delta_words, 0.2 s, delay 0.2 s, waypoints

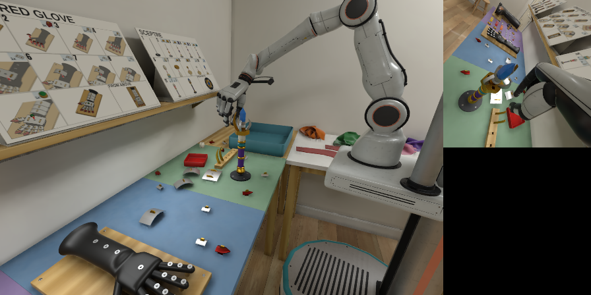R 39 253 944, -15 99 5, -69 -6 -72, 6, tips 21 46 176, 22 87 178, 9 61 105, -14 56 92, -30 57 83. Base. Camera 1281, 0 37 93, 100 0 0

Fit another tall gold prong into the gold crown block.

R left 42 down 110 away 67 ccw 16 close 1t500499500i500500500m500500500r500501501l500499501 B500500500
